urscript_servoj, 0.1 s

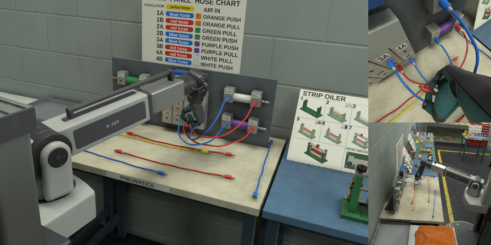R joints 14 97 138 13 -85 51, 700 -75 123, -6 67 -74, 50 -62 -61, 0, tips 18 37 105, 20 58 103, 7 32 70, -8 28 65, -17 31 57. Torso joints 574. Base. Camera -561 -793 719, 80 46 -38, 51 -86 4
servoj([0.2430, 1.6994, 0.138, 0.2255, -1.4907, 0.8891])
rq_move(255)
set_thumb([0.018, 0.037, 0.105])
set_index([0.020, 0.058, 0.103])
set_middle([0.007, 0.032, 0.070])
set_ring([-0.008, 0.028, 0.065])
set_little([-0.017, 0.031, 0.057])
set_torso([0.574])
set_base([0.000, 0.000, 0.0000])

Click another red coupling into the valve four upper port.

servoj([0.2297, 1.6918, 0.161, 0.2351, -1.4893, 1.1463])
set_thumb([0.022, 0.064, 0.081])
set_index([0.024, 0.035, 0.083])
set_middle([0.007, 0.032, 0.071])
set_ring([-0.008, 0.028, 0.063])
set_little([-0.016, 0.031, 0.057])
set_base([0.000, 0.000, 0.0001])
